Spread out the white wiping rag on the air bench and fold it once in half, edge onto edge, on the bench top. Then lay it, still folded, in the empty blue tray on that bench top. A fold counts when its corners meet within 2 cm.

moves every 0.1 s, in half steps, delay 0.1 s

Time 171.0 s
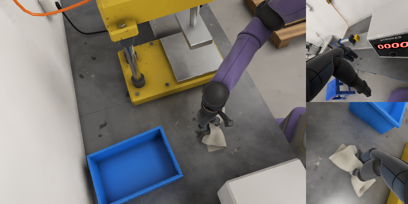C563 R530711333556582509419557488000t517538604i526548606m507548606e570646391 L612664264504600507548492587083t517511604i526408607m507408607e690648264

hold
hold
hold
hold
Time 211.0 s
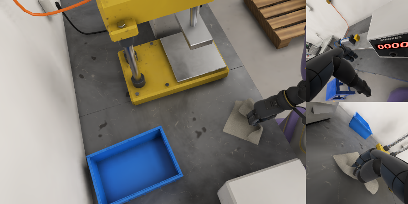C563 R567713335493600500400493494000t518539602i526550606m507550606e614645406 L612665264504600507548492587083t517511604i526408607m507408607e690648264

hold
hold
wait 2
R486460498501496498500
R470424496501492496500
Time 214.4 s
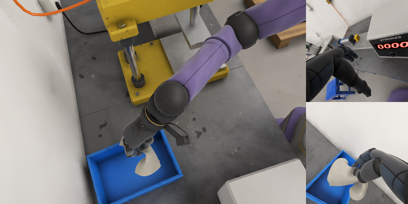C563 R473661298499600500406500465000t517540602i526550606m507550606e541629365 L612664264504600507548492587083t517511604i526408607m507408607e690648264

hold
hold
R504496501
hold
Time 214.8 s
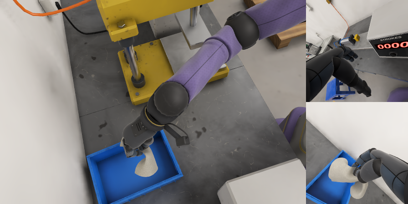C563 R473661298499600500406500465000t517540602i526550606m507550606e541629365 L612665264504600507548492587083t517511604i526408607m507408607e690648264

hold
hold
hold
hold
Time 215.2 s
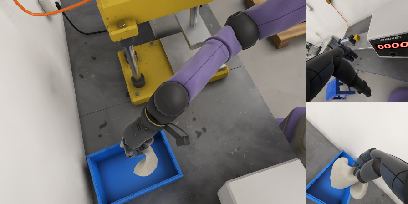C563 R473661298499600500406500465000t517540602i526550606m507550606e541629365 L612665264504600507548492587083t517511604i526408607m507408607e690648264

hold
hold
hold
hold
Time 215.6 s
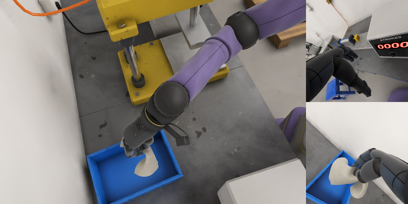C563 R473661298499600500406500465000t517540602i526550606m507550606e541629365 L612665264504600507548492587083t517511604i526408607m507408607e690648264

hold
hold
hold
hold
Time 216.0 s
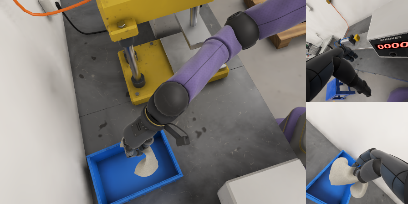C563 R473661298499600500406500465000t517540602i526550606m507550606e541629365 L612665264504600507548492587083t517511604i526408607m507408607e690648264

hold
hold
hold
hold
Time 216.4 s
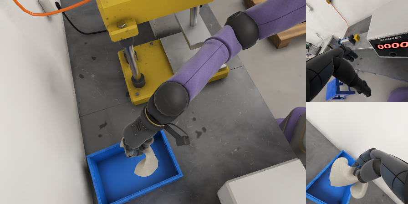C563 R473661298499600500406500465000t517540602i526550606m507550606e541629365 L612665264504600507548492587083t517511604i526408607m507408607e690648264

hold
hold
hold
hold
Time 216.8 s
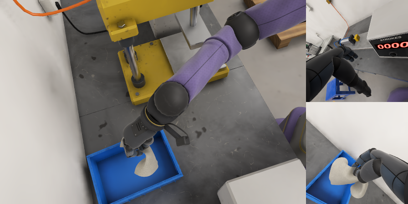C563 R473661298499600500406500465000t517540602i526550606m507550606e541629365 L612665264504600507548492587083t517511604i526408607m507408607e690648264

hold
hold
hold
R506526502
